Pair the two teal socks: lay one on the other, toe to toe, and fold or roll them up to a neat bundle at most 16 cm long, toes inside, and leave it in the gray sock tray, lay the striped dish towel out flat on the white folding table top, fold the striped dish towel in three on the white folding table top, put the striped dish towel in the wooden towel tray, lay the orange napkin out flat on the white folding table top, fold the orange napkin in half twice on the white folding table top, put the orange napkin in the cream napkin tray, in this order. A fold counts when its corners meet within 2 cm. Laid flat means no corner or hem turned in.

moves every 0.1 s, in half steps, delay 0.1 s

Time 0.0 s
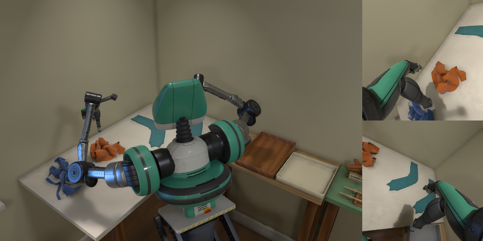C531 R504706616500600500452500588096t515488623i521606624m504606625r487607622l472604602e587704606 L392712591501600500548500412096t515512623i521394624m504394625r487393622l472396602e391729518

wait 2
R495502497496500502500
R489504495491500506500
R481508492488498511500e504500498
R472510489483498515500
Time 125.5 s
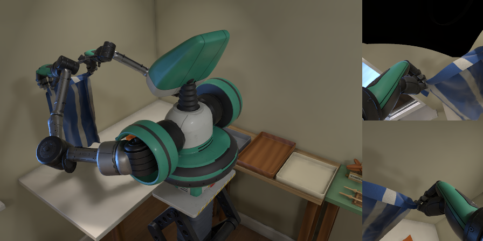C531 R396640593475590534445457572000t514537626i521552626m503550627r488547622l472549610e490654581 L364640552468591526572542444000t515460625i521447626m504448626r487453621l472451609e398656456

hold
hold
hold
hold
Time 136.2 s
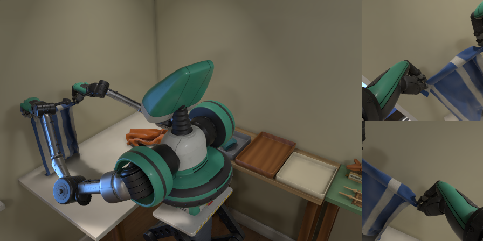C531 R371682597458585533434447553000t515537626i521552626m503549627r488547622l472549610e482697576 L339678555465585540557553437000t515460625i521447626m504449626r487453621l472451609e400702461

R527532462496504495500e516516505 L525536461493498496500
R529532466496502495500e521504519 L528536464495500497500
R531534467497500493500 L530538465496500495500
R533534467495500492500 L533542467494498494500
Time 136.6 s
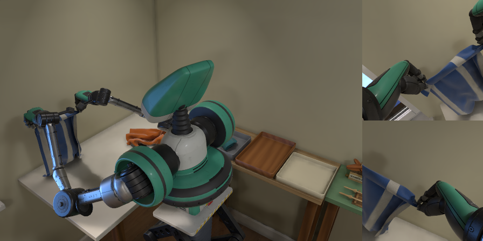C531 R377689588462587532434450556000t515537626i521552626m503549627r488547622l472549610e485700577 L345686546466587537559550436000t515460625i521447626m504449626r487453621l472451609e402709452

R533532471 L531540470
R531530477496500495500 L530534476495500497500
R526524486 L525526483495500497500
R518516490498502496500 L519518489
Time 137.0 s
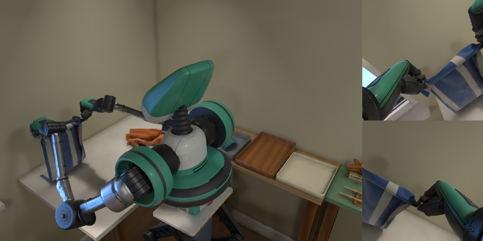C531 R384696582465589530432454558000t515537626i521552626m503549627r488547622l472549610e489706578 L352695540469589534561546435000t515460625i521447626m504449626r487453621l472451609e405715445

R510508495 L509510494
hold
hold
hold
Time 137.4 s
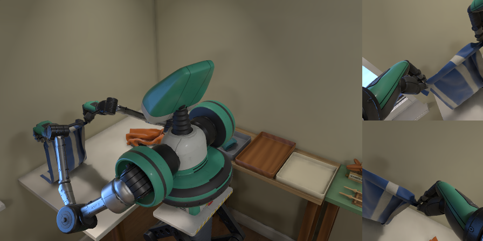C531 R386699581467590529432456559000t515537626i521552626m503549627r488547622l472549610e490707578 L354698538469589533561545435000t515460625i521447626m504449626r487453621l472451609e406717443

hold
hold
L501500498
hold
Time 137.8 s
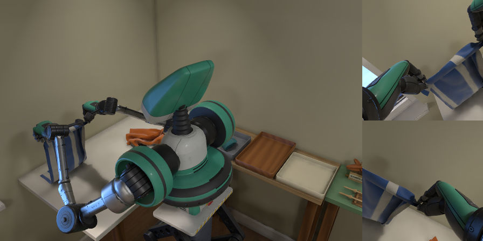C531 R386699581467590529432456559000t515537626i521552626m503549627r488547622l472549610e490707578 L354698538470589533561545435000t515460625i521447626m504449626r487453621l472451609e406717443

hold
hold
hold
hold
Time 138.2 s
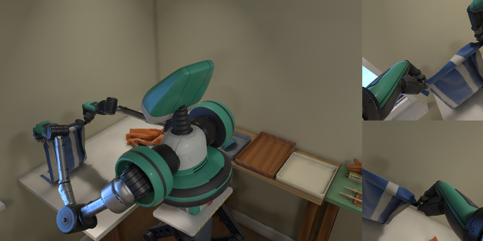C531 R386699581467590529432456559000t515537626i521552626m503549627r488547622l472549610e490707578 L354698538470589533561545435000t515460625i521447626m504449626r487453621l472451609e406717443

hold
hold
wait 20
R503502499 L501500498
R510510492498504499500 L508510491498502499500
